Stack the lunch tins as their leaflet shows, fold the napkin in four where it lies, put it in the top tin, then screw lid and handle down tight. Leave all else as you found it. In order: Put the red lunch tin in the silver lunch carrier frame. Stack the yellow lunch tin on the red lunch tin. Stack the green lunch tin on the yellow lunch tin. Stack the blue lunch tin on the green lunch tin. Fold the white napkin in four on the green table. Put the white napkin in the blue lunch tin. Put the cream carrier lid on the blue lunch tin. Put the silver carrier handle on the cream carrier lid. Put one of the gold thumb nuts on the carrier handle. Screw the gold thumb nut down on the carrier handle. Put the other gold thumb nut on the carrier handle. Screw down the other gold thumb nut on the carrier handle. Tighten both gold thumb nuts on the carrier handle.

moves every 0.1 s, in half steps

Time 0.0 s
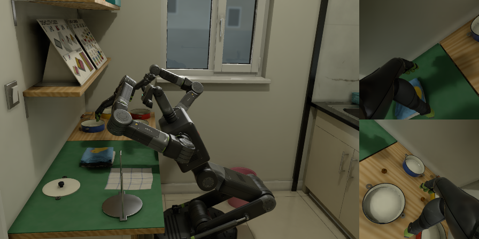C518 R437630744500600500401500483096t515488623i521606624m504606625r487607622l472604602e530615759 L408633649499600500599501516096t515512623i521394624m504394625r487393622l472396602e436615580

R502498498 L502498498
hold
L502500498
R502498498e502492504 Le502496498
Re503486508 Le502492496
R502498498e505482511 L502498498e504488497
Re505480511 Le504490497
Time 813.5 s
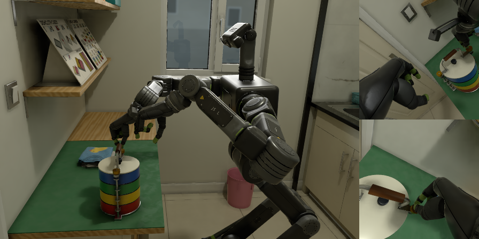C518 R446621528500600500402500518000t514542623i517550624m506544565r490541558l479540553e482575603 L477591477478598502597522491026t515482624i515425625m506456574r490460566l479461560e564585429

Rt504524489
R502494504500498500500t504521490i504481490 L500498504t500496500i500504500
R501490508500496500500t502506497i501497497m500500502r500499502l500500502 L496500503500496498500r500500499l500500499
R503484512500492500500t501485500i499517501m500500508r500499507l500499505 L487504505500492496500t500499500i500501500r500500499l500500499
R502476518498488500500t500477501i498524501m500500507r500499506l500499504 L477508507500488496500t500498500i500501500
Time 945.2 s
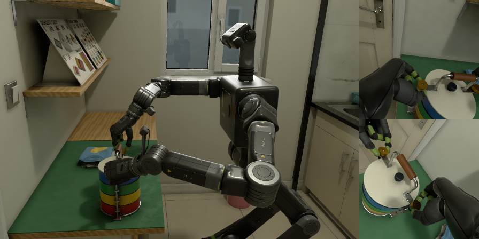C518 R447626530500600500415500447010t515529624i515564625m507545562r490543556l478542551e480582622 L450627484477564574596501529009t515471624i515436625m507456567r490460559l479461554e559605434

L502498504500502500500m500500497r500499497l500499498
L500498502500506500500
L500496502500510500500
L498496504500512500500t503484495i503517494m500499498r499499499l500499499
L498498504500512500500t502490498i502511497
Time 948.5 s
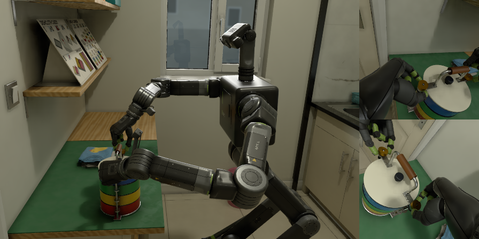C518 R447626530500600500415500447010t515529624i515564625m507545562r490543556l478542551e480582622 L449628484496564577600500504014t516474625i515435625m507455563r490457556l478458551e552610437

Lt500503500i500495500m500501504r500502504l500501503
Li500496500m500501506
Lt499501500m499500507r500502507l501502506
Lm499500506r500500504
Lm500500505r500500504l500500503
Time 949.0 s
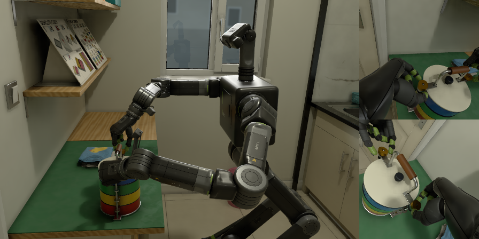C518 R447626530500600500415500447010t515529624i515564625m507545562r490543556l478542551e480582622 L449628484496564577600500504018t515477625i515430625m506456571r490459563l479461557e552610437

Lm500501503l500500502
L502498502500496500500m500500502r500500502l500500502
L502498502500492500500
L504498500500486500500r500501501
L506496501500480500500m500500501r500501501
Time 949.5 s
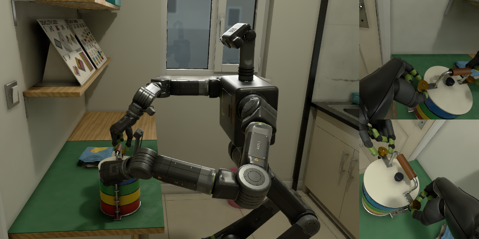C518 R447626530500600500415500447010t515529624i515564625m507545562r490543556l478542551e480582622 L449628484491564577599500512018t515476625i515430625m506457573r490459565l478460559e553609437

L506496503500476502500
L506496503500478502500
L503496504500482500500
L503496504500488500500
hold
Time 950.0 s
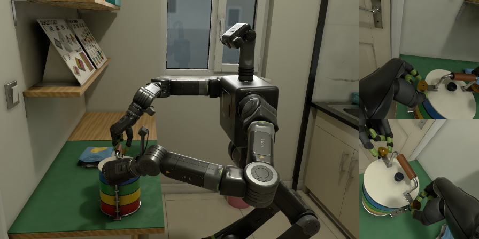C518 R447626530500600500415500447010t515529624i515564625m507545562r490543556l478542551e480582622 L449627484479564574596501527018t515476625i515430625m506457574r490460566l478460559e558606434

L504498502500498500500
hold
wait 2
L500498502498502500500t500494500i500505500
hold
L500498504500502500500t500494500i500505500
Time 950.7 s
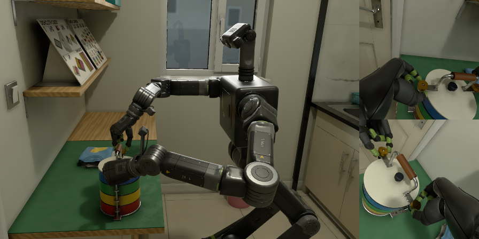C518 R447626530500600500415500447010t515529624i515564625m507545562r490543556l478542551e480582622 L449628484479564574596501527015t515474625i515432626m506457574r490460566l478460559e558606434

Lt500500499i500505500
Li500505500
Lt501492498i501506498
Lt502477493i503518493m500500498r500500498l500500498
Lt504465487i505529487m500500497r500500497
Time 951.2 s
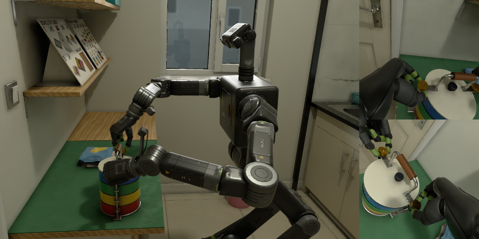C518 R447626530500600500415500447010t515529624i515564625m507545562r490543556l478542551e480582622 L449628484480564574597500526012t515474624i516437625m506457574r490460566l478460559e558606434

L502496502t505462484i506532484m500500497r500500497l501500497
Li506532484m500500497r500500497
Lm500500497r500500497l501499498
Lm500500497r500500497l500500498
Lm500500497r500500497l500500498
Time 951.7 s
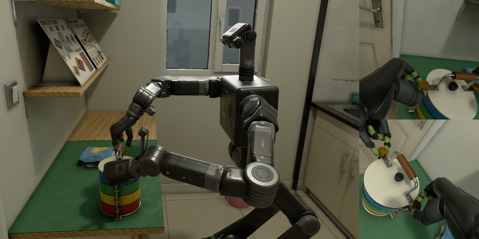C518 R447626530500600500415500447010t515529624i515564625m507545562r490543556l478542551e480582622 L449628484479564574596500526007t514470624i516439624m506457569r490460560l479460555e558606434

hold
Lm500500497r500499497l500499498
L499496508500506500500
L497498510500512500500m500500497l500499498
L497498512500518502500
L496496514500522502500t506465484m500499498r500499499l500499499
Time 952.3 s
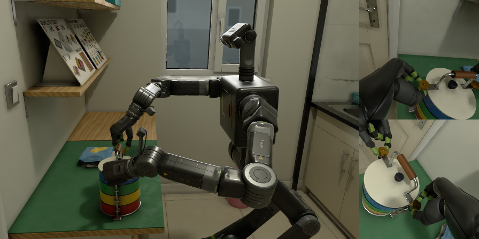C518 R447626530500600500415500447010t515529624i515564625m507545562r490543556l478542551e480582622 L449628484483564575598500522007t514470624i516440624m507456564r490459557l478459552e557607435

L496496514502524500500
L498496514502524500500
L500496514502520502500m500499500r499498499
L500496514500512502500
hold
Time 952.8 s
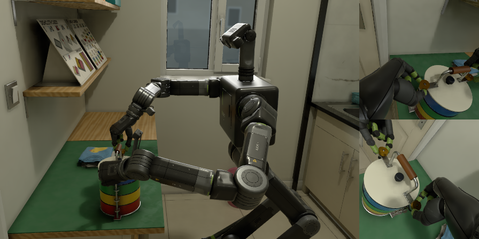C518 R447626530500600500415500447010t514529624i515564625m507545562r490543556l478542551e480582622 L449628483496564577600501505008t515470624i516440624m507455563r490457556l478458551e552610437

hold
L502496514500508500500
L500496514500516500500
L498496514502520500500
L498496516502520500500
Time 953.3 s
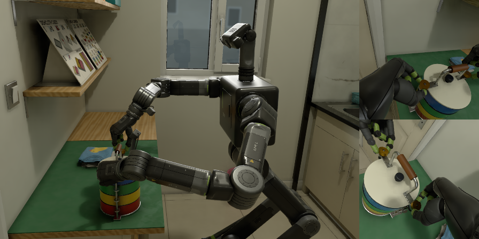C518 R447626530500600500415500447010t515529624i515564625m507545562r490543556l478542551e480582622 L449628483502564577600501497008t515470624i516440624m507455563r490457555l478458551e549611439

L500496516500518500500
L500496516500518500500
hold
hold
hold
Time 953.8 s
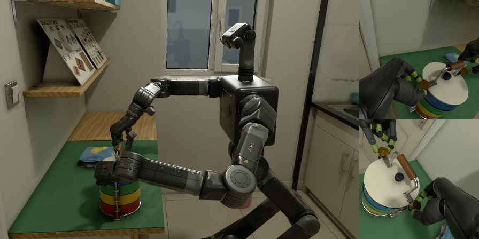C518 R447626530500600500415500447010t514529624i515564625m507545562r490543556l478542551e480582622 L448628484509564576599501488008t515470624i516440624m507455563r490457555l478458551e544612441

L502496514500510500500
L502496516500516500500
Rt502511497 L502496516502518500500
L502496516502518500500
L500496516502520500500
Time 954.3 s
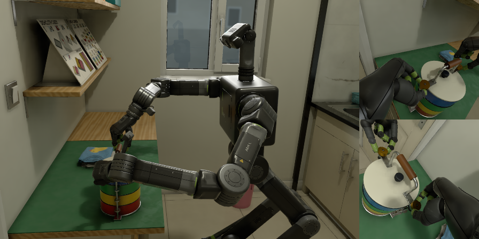C518 R447626530500600500415500447010t515529624i515564625m507545562r490543556l478542551e480582622 L449628484518564575597501477008t515470624i516440624m507455563r490457555l478458551e540612443

L500496516500520500500
L500496516500520500500
L500496516500520500500
L500496514500522500500
L502494514502520500500t504464484i506528486
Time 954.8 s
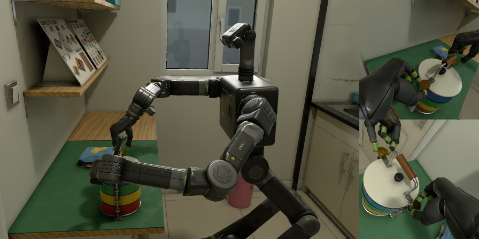C518 R447626530500600500415500447010t515529624i515564625m507545562r490543556l478542551e480582622 L448628484529564571592500462008t516470624i516440624m507455563r490457555l478458551e532611447

L502494516502520500500
L502494514500518502500
L502494514500512502500
hold
hold
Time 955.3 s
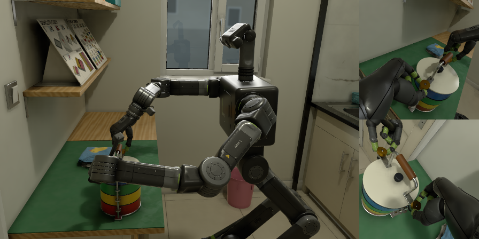C518 R447626530500600500415500447010t515529624i515563625m507545562r490543556l478542551e480582622 L448628484535564568589500454008t516471624i516441624m507455563r490457555l478458551e528610450

L502494514500508500500
L502494514500514500500
L502494516502518500500
L502494516502520500500
L502494514500520500500
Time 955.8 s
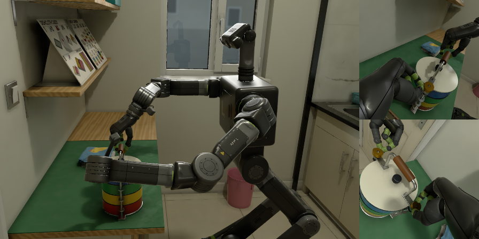C518 R447626530500600500415500447007t514531624i516560624m507545563r490544556l478542551e480582622 L449627485543564564583501444000t512455619i518453619m507455563r489457555l478458551e523608453

Rt502510498i501493498 L502494516500520502500t505479490i504517491
Rt501508498 L502498504500518500500t507481491i503517492
R502498500 L502498500500500500500t504511506i497486506m500502511r501503511l501503509
Lt504507506i497484506
Lt504505505
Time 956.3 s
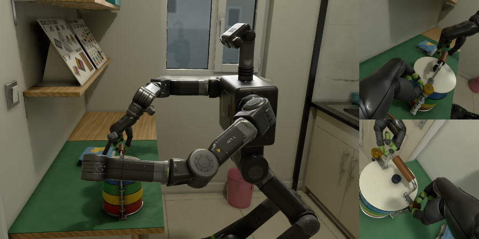C518 R447626530500600500415500447006t514531624i516560624m507545563r490544556l479542551e480581622 L449628486546564562580501440000t511456623i516441625m507457573r490460565l479461559e519606455

Lt504500502
Lt505490496i502515495m500500499r500500499l500500499
Ri501495498 Lt507478489i506529488m500500497r500500497l500500497
Rt501504499i501498499 L503494504t508470482i507534481m500500497
Rt500499500i500501500 L502490502i506529483m500500497r500500497l501500497
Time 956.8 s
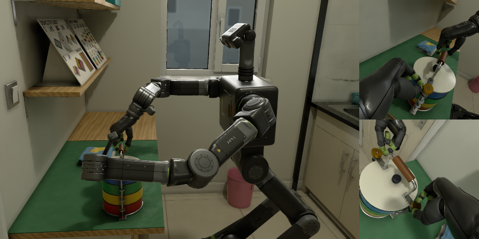C518 R447626530500600500415500447007t514531624i516560624m507545563r490544556l479542551e480581622 L449627486546564562580501440000t511454622i517448624m507457571r490460564l479461557e520606455

L498488496t504506502i499494502m500500499r500500499l500500499
Rt500498500i500501500 L493486491t506505503i499498502m500500504r500500503l500500503
Rt500498500i500502500 L493486491t507504502i499496502
Rt500496500i500504500 L495488495t508497500i500502499m500500501r500500501l500500501
Rt501492500i500509500m500499505r500498504l500499501 L498492498t508495499i501504498m500500498r500500498l500499498
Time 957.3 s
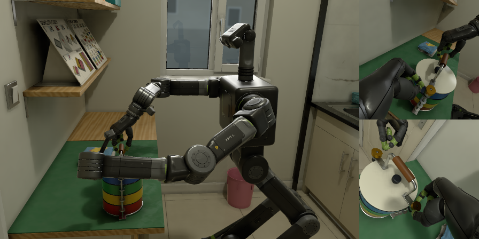C518 R447626530500600500415500447013t514527624i516564624m507545563r490544556l479542551e480581622 L447625483546564562580501440000t508453621i518451623m507457573r490460565l479461559e517604456

Ri499509501m500499506r500497506l500498505 Lt508494499i501504498m500500497r500500497l500500498
Ri499507501m500500506r500499504l500499504 Lt508494498i501505498m500500497l500499498
Rm500500506r500499506l500499505 Lt508493498i500505498r500499498
Rm500500505r500499505l500499504 Lt508492498i500506498m500500498l500499498
Rm500500504 Lt508491497i501507497
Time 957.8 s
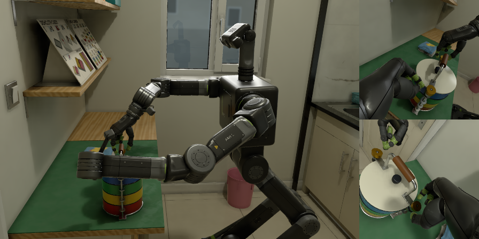C518 R447626530500600500415500447023t515521624i515573625m507544573r490540565l479539558e480581622 L447625483546564562580501440000t508451621i518452623m507456570r490459561l479460555e517603457

Rl500500502 L504496502i501508496m500500498r499500499
Rr500500501 L503496504t508489496i501509496
Lt509488495i502510495r500500499l500500499
Lt509487495i502510495m500500499r500500499
Lt509487494i501511494m500500498r500499499
Lt507488495r500499499
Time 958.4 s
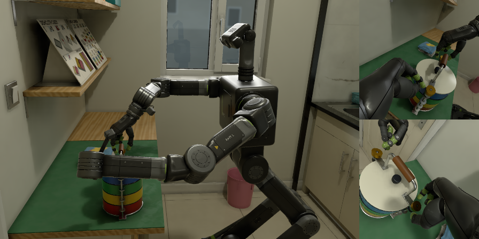C518 R447626530500600500415500447023t515520624i515573625m507544574r490540566l479539559e480581622 L447625483546564562580501440000t510448620i520455621m507456568r490459560l479460554e517603456

Lt507488494i500511494l500500499
R502498502498500500500 L502496502500498500500t508489495i501510495r500500499
R502498502496500500500 L504496502500494500500t507501500i499499500m500501501r500501501l500500501
R502498504494502497500 L506496501500490500500t506520504i497481504m500502504r500502503l500500503
R502498504489502495500 L510496499500482500500t505530504i496472504m500500504r500501503l500501503
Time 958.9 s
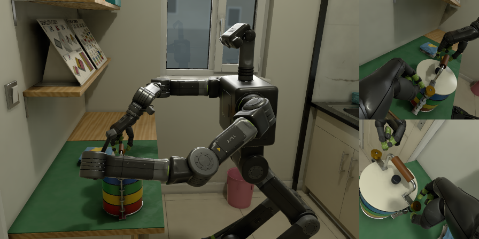C518 R447626530501600497415499448023t515520624i515573625m507544574r490540566l479539559e480582623 L447624483544564563582501443000t508451620i518454621m507457569r490459561l479460555e519605455

R499498506485504492500 L513496495500474500500m500500506
R499500506481504490500 L515496494500470500500t504518502m500500502r500500502l500500502
R497500506479504487500 L517494492500466500500t502506501m500500502r500500502l500500502
R497502506479504487500 L517496496500466500500r500500502
R499500506479506489500 L516496498500466500500r500500502l500501502
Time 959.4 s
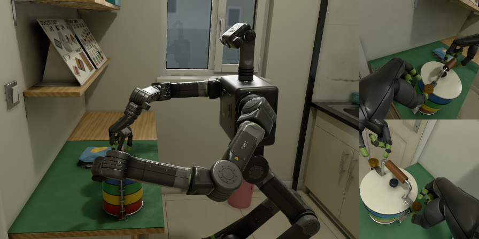C518 R447626530510598481413499451023t515520624i515573625m507544574r490540566l479539559e481588628 L450624482525564572594500467021t515479624i515428625m507456574r490460564l479460558e535611445

R501500506479506489500 L516496498500466500500r500500502
R499500506479504489500 L519496496500466500500e569494466
R500502504479504489500 L517496496500466500500
R500502504477504489500 L516496498500466500500
R501502506477504489500 L516496500500466502500
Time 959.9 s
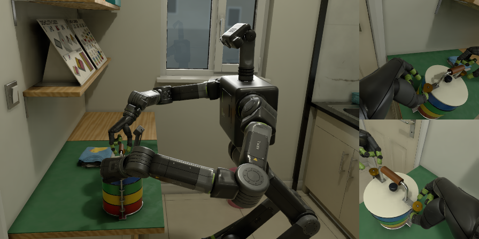C518 R447627530518590461411499455023t515520624i515573625m507544574r490540566l479539559e483594634 L453624481500564577600500500022t515479625i515428625m507456574r490460566l478461560e552609437

R501502508479504489500 L516496502500466500500
R501502506479504489500 L514498504500466500500
R499502506479504489500e510522519 L512500503500466500500
R499502506477504489500 L511502505500466500500
R502502504477504489500 L511502511500468500500
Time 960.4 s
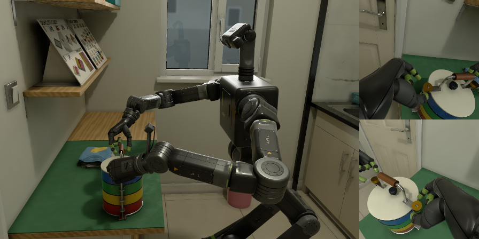C518 R447627530525579444409499459023t515520624i515573625m507544574r490540566l479539559e485601640 L455624481477564573595500530022t515479625i515428625m507456574r490460566l478461560e564602432

R502504504477504489500 L506506517500474500500
R500502504479504491500 L500510520500480500500
R499504506481504492500 L496512520
R502502504483504492500 L496510520500496500500
R502500502487502494500 L498506516
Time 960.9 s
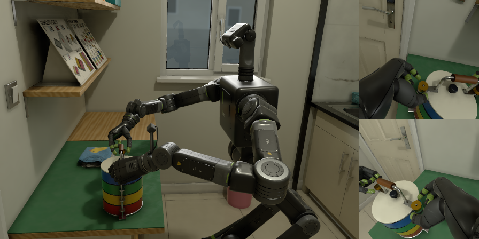C518 R447628530528566431408500462023t515520624i515573625m507544574r490540566l479539559e489608644 L454627485468564570591500541022t515479625i515428625m507456574r490460566l478461560e565602432

R502500502492502497500 L499504510
hold
R504498502498500500500
hold
R502498502
hold
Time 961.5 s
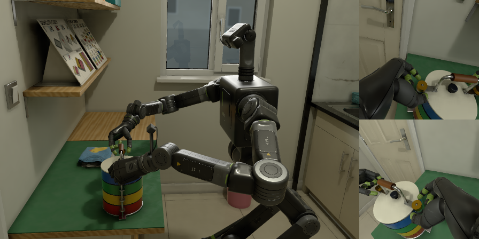C518 R447628530529564429407500462023t515520624i515573625m507544574r490540566l479539559e490610644 L454628486469564570591500541022t515479625i515428625m507456574r490460566l478461560e564603432

hold
R502494502i500499500 L503496504
R502492504t500504501i500495500 L505496505
R502492504
Rt500504500i500495500
Rt500505500i500495500
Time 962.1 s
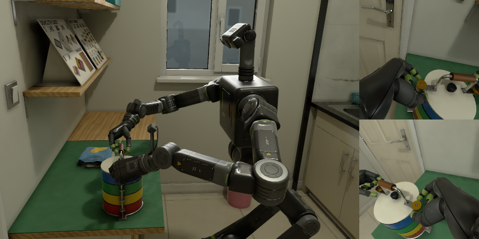C518 R447627530529564429407499462017t515524625i515568625m507544574r490540566l479539559e489609644 L454627486468564570591500541022t515479625i515428625m507456574r490460566l478461560e564603432

Rt500505500i500495500
Rt501500500i500495500
Rt500499500i500494500
Rt500502500i500498500
Rt500510498i501494498m500500499r500500499l500500499
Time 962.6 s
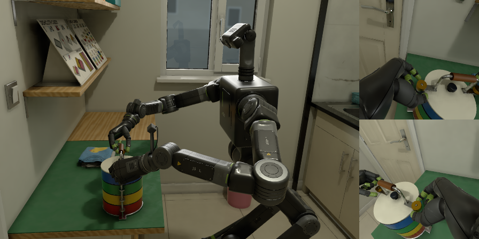C518 R447627530529564429407499462014t515524625i515562626m507544574r490540566l479539559e489609644 L454628486469564570591500541022t515479625i515428625m507456574r490460566l478461560e564603432

Rt501515497i502491497m500500497r500500497l501500497
hold
Rt501514497i501489497m500500497r500500497l501500497
Rm500500497r500500497l500500498 L502498502500502500500t500494500i500504500
Rt501514496i501488496m500500497l500500498
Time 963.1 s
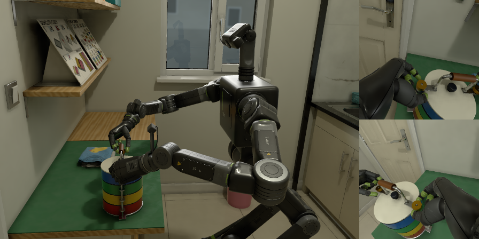C518 R447627530529564429407500462011t515527625i515562626m507544570r490540562l479539556e489609644 L454627486469564570591500540020t515478625i515429625m507456574r490460566l478461560e564603432

Ri502488496m500500497r500500497l500500498 L502498502500502500500t500494500i500504500
Rt501515496m500500497l500501498 L502498502500502500500t500495500i500504500
Ri502488496m500500497r500501497l500501498 Lt500495500i500504500
Rt501516496i502487496m500500497l500501498 Lt500498500i500504500
Rm500500497r500501498 Lt500500499i500505500
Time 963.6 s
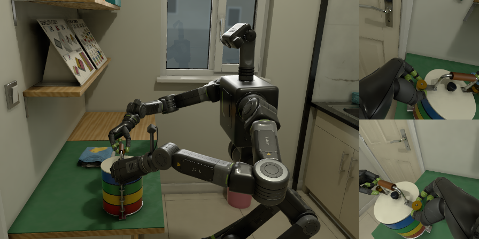C518 R447627530529564429407499462011t515527625i515562625m507544565r490541558l479541552e489609644 L454628486470564570592500539011t515471625i515434626m507456574r490460566l478461560e564603432

Rm500501498r500501498l500501499 Lt500491497i501507498
Rt501518495i502485495 Lt502477492i503519493m500500497r500500497l501499498
Rt502519494i503484494r500501499l500501499 Lt504465486i506530486
Rt502521494i503482494r500502499 Lt504464484i506532485m500500497r500500497l501500497
Lm500500497r500500497l500500497
Lt505465484m500500497
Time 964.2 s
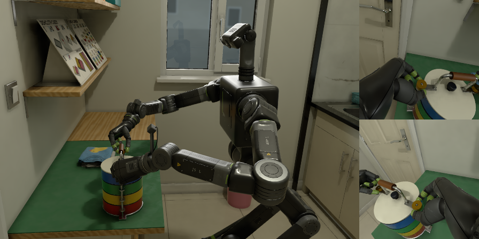C518 R447627530529564429407499462011t515528625i516561625m507545563r490543556l478542551e489609644 L454628486470564570592500539008t515469624i515436625m507456571r490460563l479461557e564603432

Ri503482493 Li506532484m500500497r500500497l500500498
Lm500500497r500500497l500499498
hold
L500496502m500500497r500499497l500499498
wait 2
L498496500500506500500i506532485m500499498r500499499l500499499
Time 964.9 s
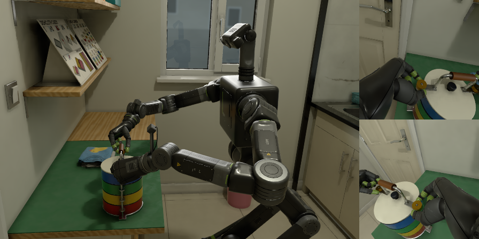C518 R447627530529564429407499462011t515527625i515561625m507545563r490543556l478542551e489609644 L454628486470564570592500539008t515469624i515436625m507456564r490459557l479459552e564603432

L498496500500512500500
L498496500500516500500
L498496500500518502500r499499499l500500499e490496501
L498496500500518502500
L498496500500520502500
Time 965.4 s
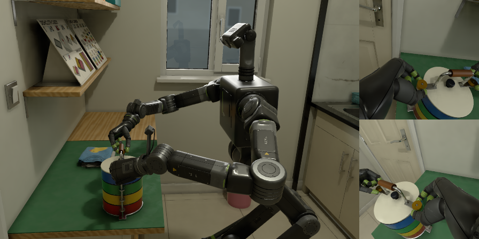C518 R447627530529564429407499462011t515527625i515561625m507545563r490543556l478542551e490609644 L454628486480564574596500526008t517469624i516437625m507455563r490458556l478458551e562603432

L498496502500520500500
L498496502500520500500
L498496502500520500500
L500496502500520500500
L500494504500518500500
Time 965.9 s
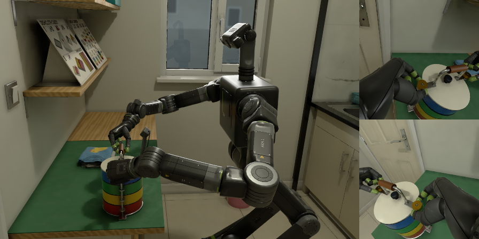C518 R447627530529564429407499462011t515527625i515561625m507545563r490543556l478542551e490609644 L454628486491564576599500511009t518470625i516438624m507455563r490457556l478458551e558607435

L500494504500516500500
hold
L502494504500506500500t500463483r500499500
hold
hold
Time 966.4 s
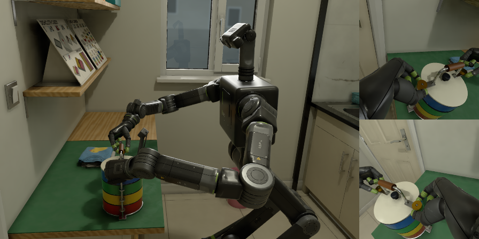C518 R447627530529564429407500462011t515527625i516561625m507545563r490543556l478542551e490609644 L454628486498564577600501502009t518470625i515437625m507455563r490457556l478458551e555608436

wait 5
L503494504
hold
hold
L502494504500508500500
L502494502500516500500
L500494502500522500500t500464483
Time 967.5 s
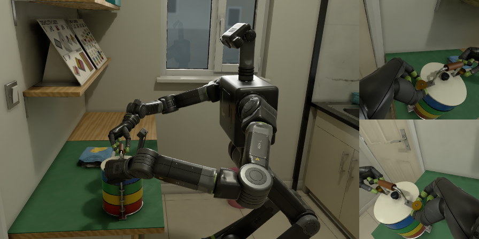C518 R447627530529564429407499462011t515527625i516561625m507545563r490543556l478542551e490609645 L454628486500564577600500500008t517469625i515437625m507455563r490457556l478458551e554609436

L500494504500522500500
L500494504500522500500
L502494504500520500500
L502494504500514500500
hold
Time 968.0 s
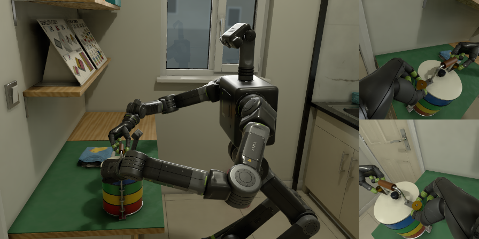C518 R447627530529564429407500462011t515527625i516561625m507545563r490543556l478542551e490609645 L454627486513564576598500482008t516469624i515437625m507455563r490457556l478458551e547611439

hold
L502496502500508500500
L502496502500516500500
L500496504498522500500
L500496504498522500500
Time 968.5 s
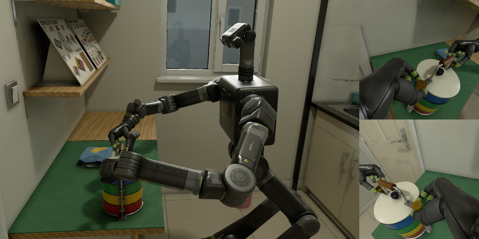C518 R447627530529564429407499462011t515527625i516561625m507545563r490543556l478542551e490609645 L454627486520564574596501473008t516469624i515437625m507455563r490457556l478458551e543611441

L502496504500522500500
L502496502500520500500
L502496502500522500500
L502496502500520500500
Rt500519494 L498498496498514500500t501467485i505530485
